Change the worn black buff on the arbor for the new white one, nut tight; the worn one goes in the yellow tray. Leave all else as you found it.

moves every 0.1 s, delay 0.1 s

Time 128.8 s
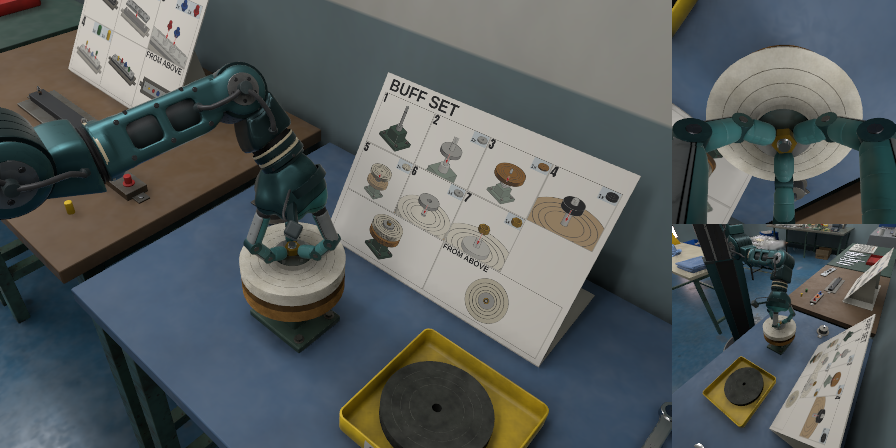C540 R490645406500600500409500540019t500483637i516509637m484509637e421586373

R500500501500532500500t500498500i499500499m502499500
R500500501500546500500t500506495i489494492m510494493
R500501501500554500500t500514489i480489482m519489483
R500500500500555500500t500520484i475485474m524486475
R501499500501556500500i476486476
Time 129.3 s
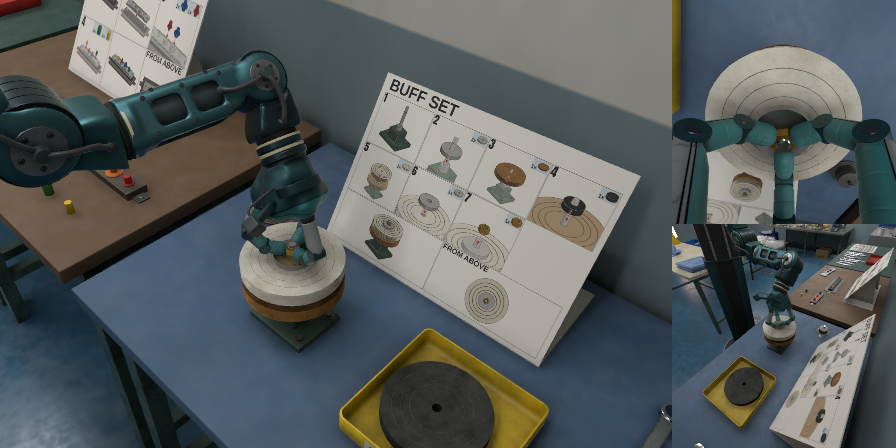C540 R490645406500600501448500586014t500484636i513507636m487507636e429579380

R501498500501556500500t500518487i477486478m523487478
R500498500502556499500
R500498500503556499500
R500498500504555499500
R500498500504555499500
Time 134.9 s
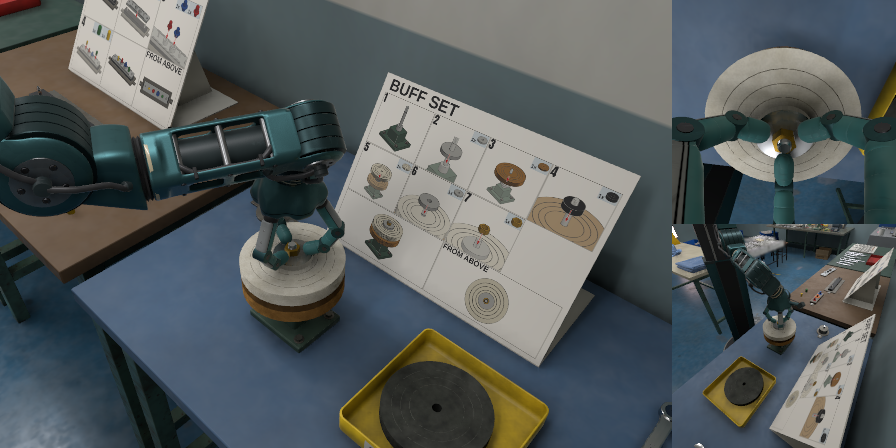C540 R490645406501600500556499417029t500478636i520511637m480512636e437579367

R500499500500449500500
R500499501500467500500
R499499500500487500500
hold
hold
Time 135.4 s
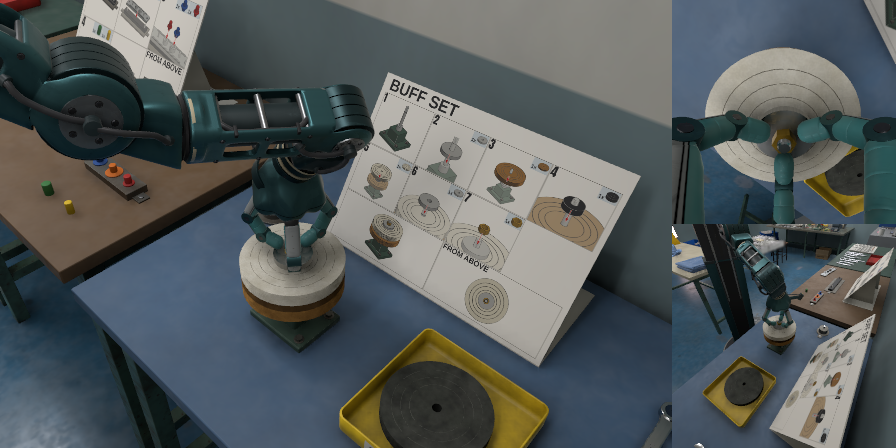C540 R490645406501600501592499462029t500478636i519511637m480511637e447568373

R501500500t500502500i497498499m503498499
Rt500505500i495497499m505497499
Ri495497500m505497500
R500501500500501500500t500504500i496498500m504498500
Rt500504500i496498500m504498500
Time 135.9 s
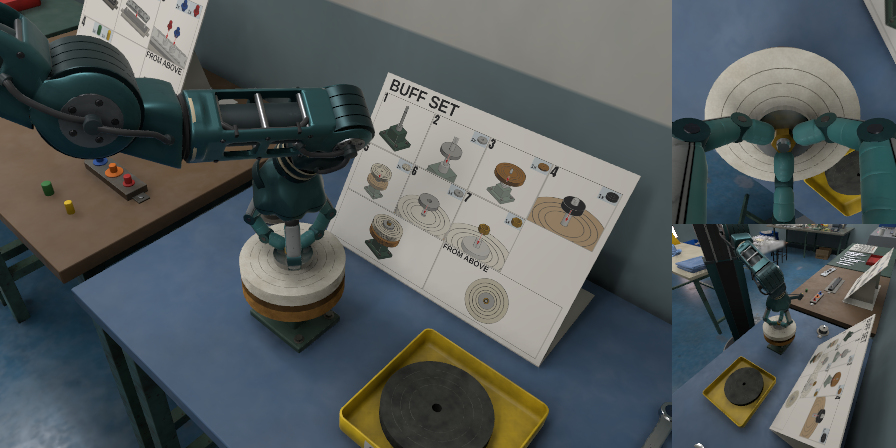C540 R490645406501600501592499461019t500482636i515509636m485509636e448568373

R500500500500501500500i496497500m500500499
R500500500500502500500t500502498i495497497m505497497
R500500500499504500500t500509492i486492488m515491488
R500501500500508501500t500513490i482489483m520489484
R500500500500514501500t500512491
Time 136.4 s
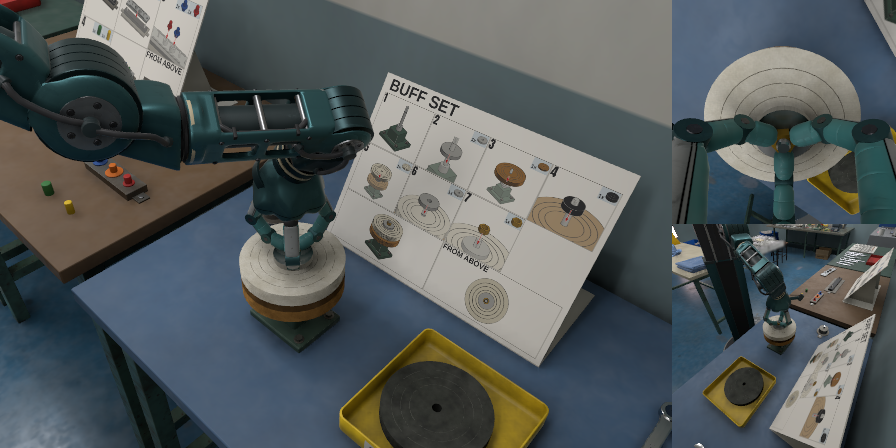C540 R490645406501600500590499457014t500484635i513507636m486508636e447568373

R500499500500520500500
R500499500500525500500
R500499500500527500500m518490485
R500499500501527500500
R500499500501527500500
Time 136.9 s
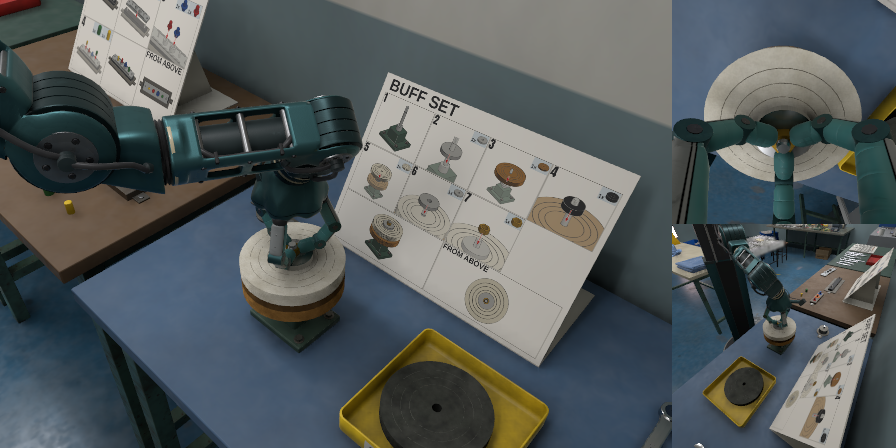C540 R490645406500600500567500425014t500485635i513507636m487508636e442574369

R500499501500527500500
R500499501500527500500
R500499501500527500500
R500499501501527500500t500513490i480489482m520488482
R500500501500527500500m520489483
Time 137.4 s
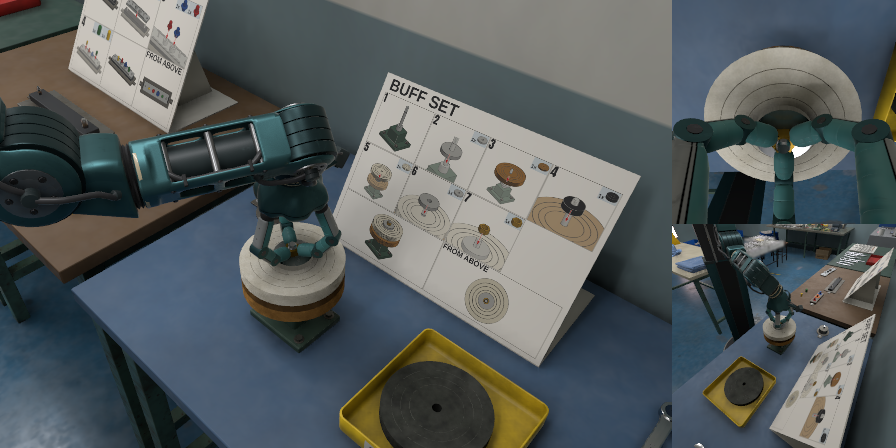C540 R490645405500600500524500403014t500485635i513507636m487508636e434582365

R500500501500527500500m520488482
R500500501500527499500t500515488i478488479m522487479
R500499501500527499500t500517487i476486476m524486476
R500499501500526500500
R500499501500527500500
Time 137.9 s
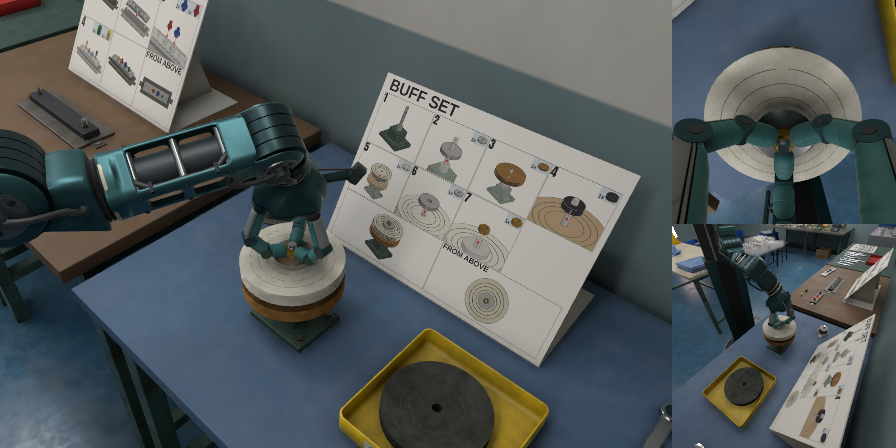C540 R490645405500600500476500403014t500485635i513507636m487508636e426587363

R500500501500527500500
R500500501500527499500
R500500501500527499500
R500500501500527500500
R500500501500525500500
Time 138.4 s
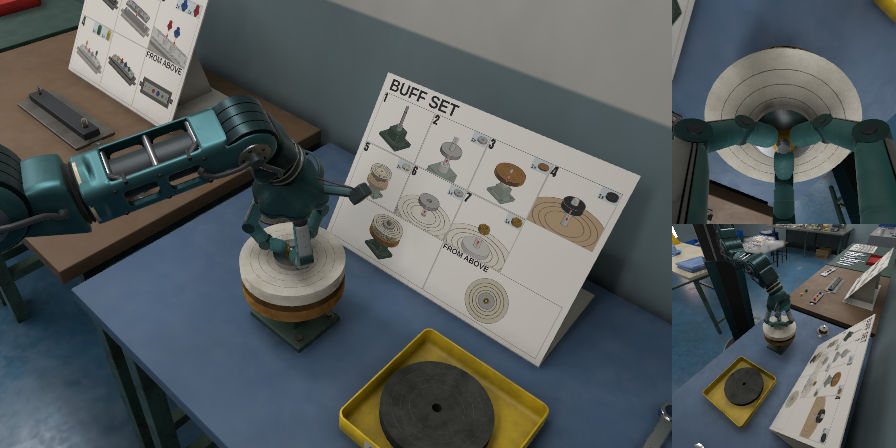C540 R490645406500600500434501425014t500485635i513508636m487508636e420589363

R501500501500516500500
hold
R501500501499501500500
hold
hold
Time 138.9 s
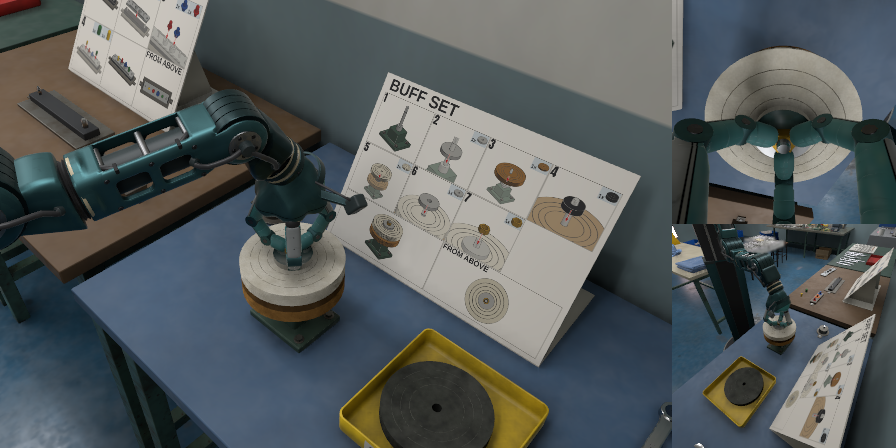C540 R490645406500600500420500439014t500485635i513508636m487508636e418590364

R500500501500500500500
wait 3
Rt500514489i478488480m521488480
R500500501499498500500t500506496i490494493m510494493
R500499501t500499500i499500500m501500500
R500499501500496500500i501500500m499500500
R500500501500491500500t500498500i502501500m498501500
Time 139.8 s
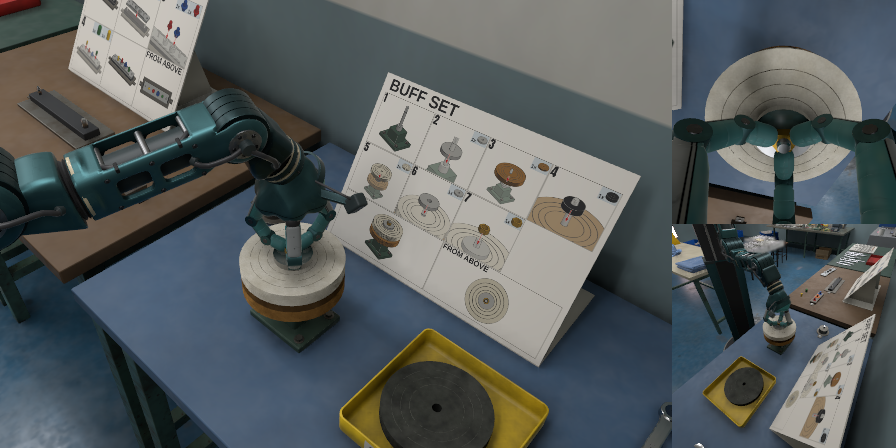C540 R490645406500600500421500439015t500484636i514508637m486508636e418590364

R500500500499483500500t500498499i501501499m498501499
R500501499499468500500t500495500i503502499m496502500
R500501499500454500500t500495500i505503499m495503500
R501500499500447500500t500496501i505503500
R501500500500445500500i503502500
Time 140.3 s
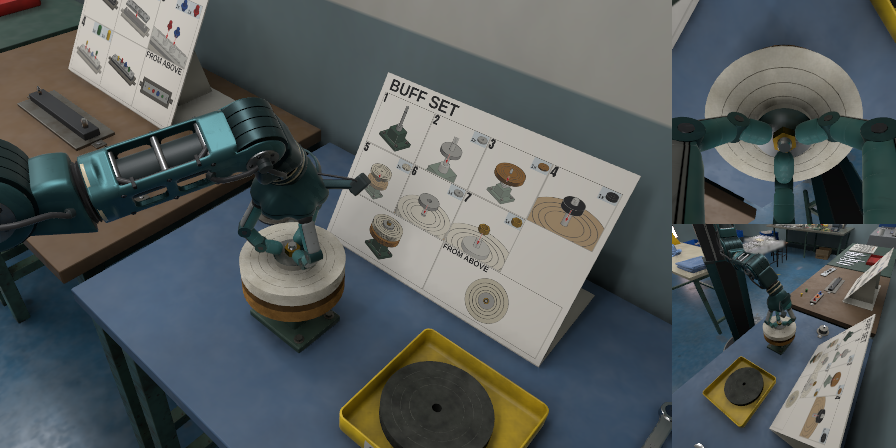C540 R490645406500600500463500407026t500479635i519511636m482511636e422589363

R501500500500445501500i500500501
R501500500500445501500
R501499500500445500500
R500499500500446500500
R500499500500446500500
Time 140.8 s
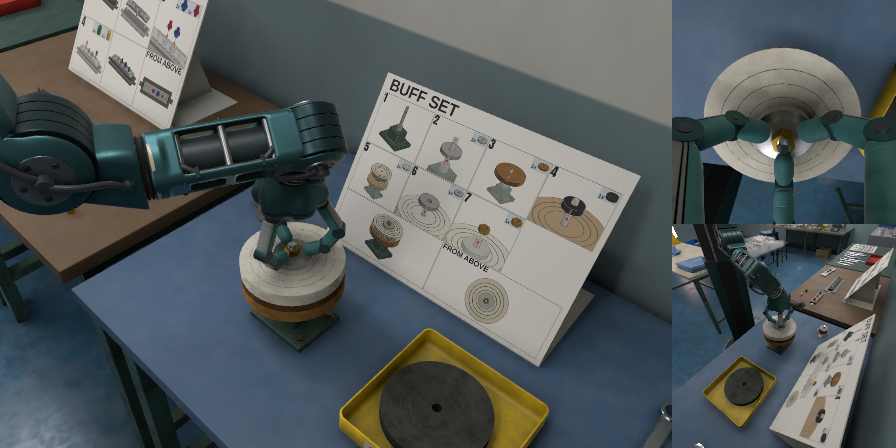C540 R490645406501600500556500417029t500477636i520511637m480511636e437579367

R500499500500449499500
R499499500500467500500
R499500500500487500500
hold
R500500500500500500500
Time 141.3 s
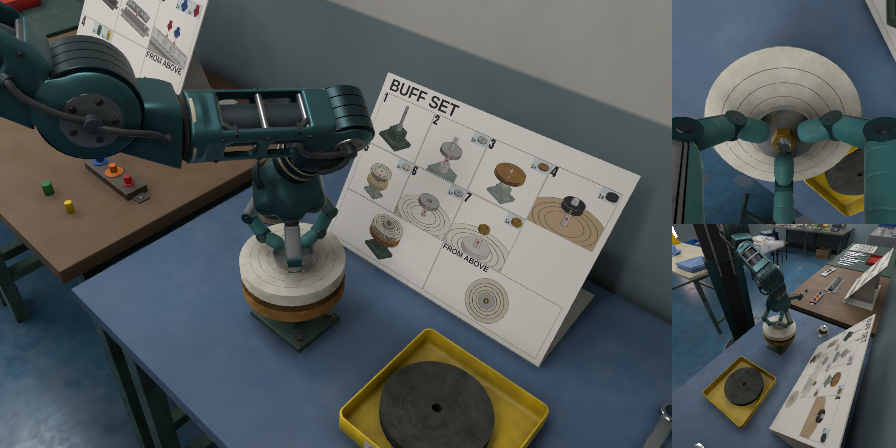C540 R490645406501600501592499462029t500477636i520511637m480511636e448568373

hold
hold
Rt500503500i497498499m502499500
R500500500500501500500t500505500i495497499m504498500
Ri495497500
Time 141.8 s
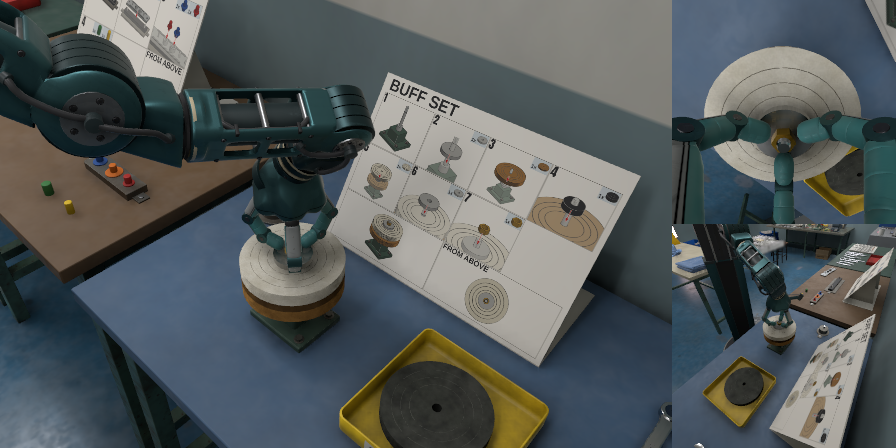C540 R490645406501600501592499462027t500479636i518511636m481511636e448567374

R500500500500501500500t500504500i496498500m504498500
R500500500500501500500t500503500i496498500m504498500
Rt500503500i496497500m504498500
R500500500500502500500t500498500i501500500m504498500
R500500500500504500500t500503498i495497496m505497497
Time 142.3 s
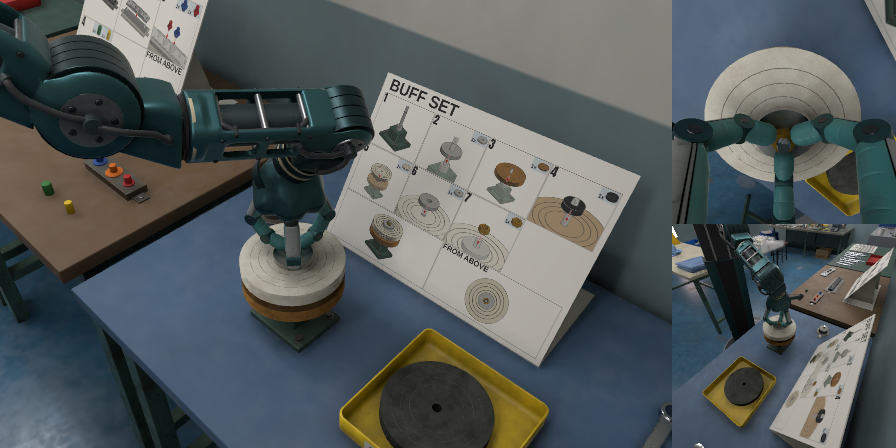C540 R490645406501600501592499460016t500484637i514508637m485508637e448568373

R500501500500508500500t500511492i485491487m515492488
R500500500500514501500t500515490i481489484m518490484
R500500500500520501500t500513491
R500500500500525500500
R500499500500527500500
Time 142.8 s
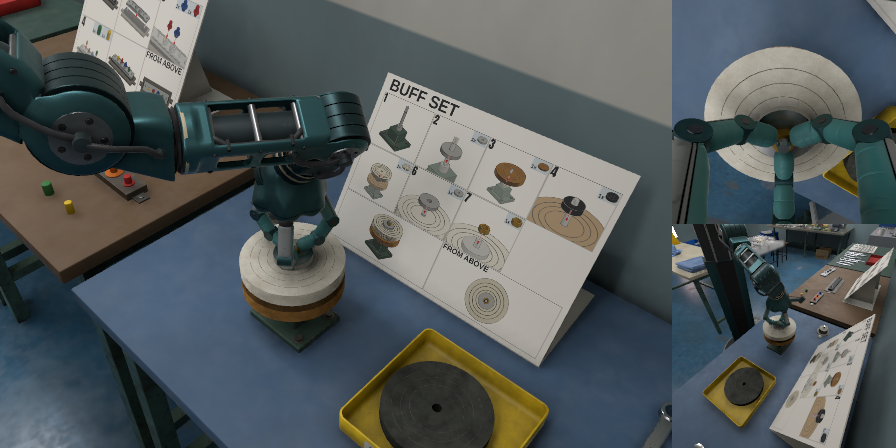C540 R490645406500600500580500440014t500485635i513507636m487508636e445571371

R500499500500527500500i481489484m519489484
R500500500500527500500i482490485m517490485
R500500501500527500500
R500500501500527500500
R500500501501527500500
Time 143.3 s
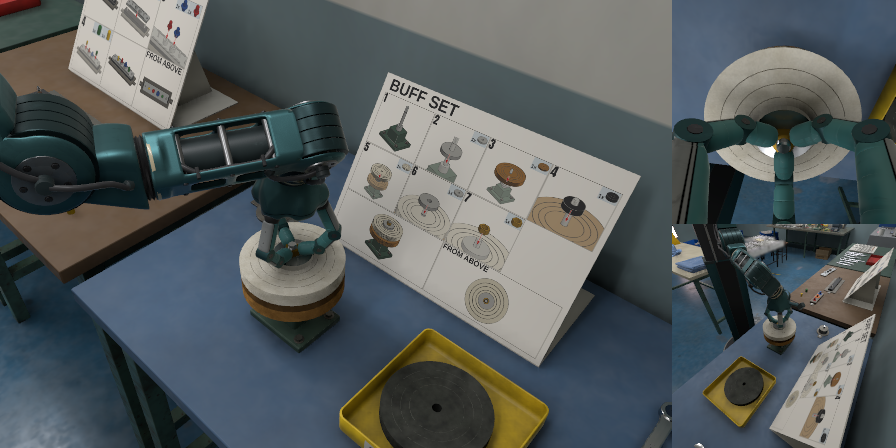C540 R490645406500600500542500409014t500485635i513507636m487508636e437579367

R500500501501527500500t500514489i480489482m520489482
R500500501500527500500t500516488i478488480m522488480
R500500501500527500500t500515488
R500500501500526500500t500516488i478488480
R500500501500526500500t500517486i476487477m524487477
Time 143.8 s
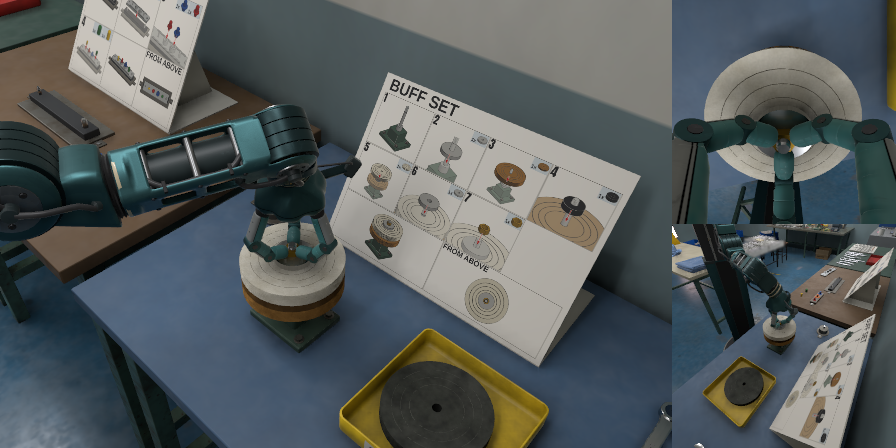C540 R490645405500600500495500400014t500485635i513507636m487508636e429585364

R500500501500527500500i476487477
R500500501500527499500i476487477
R500500501500527499500i476487477
R500500501499527500500
R500500501500527500500
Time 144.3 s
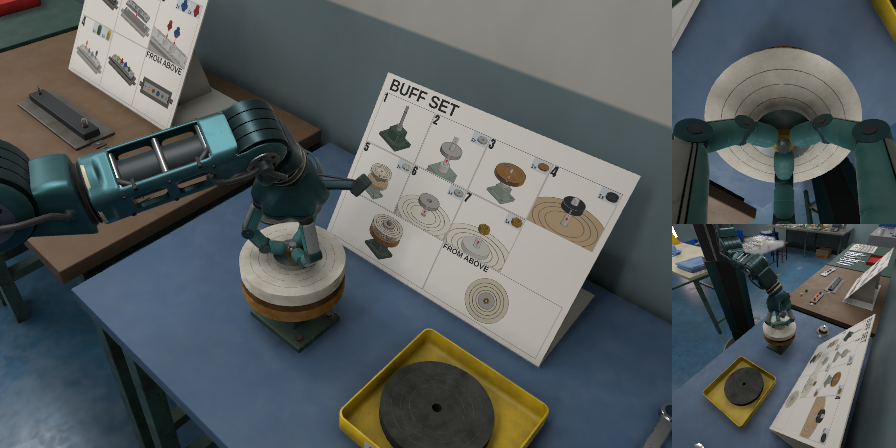C540 R490645406500600500450501414014t500485635i513508636m487508636e422589363

R500500501500527500500
R500500501500525500500
R501500501499516500500
hold
R501500501500501499500
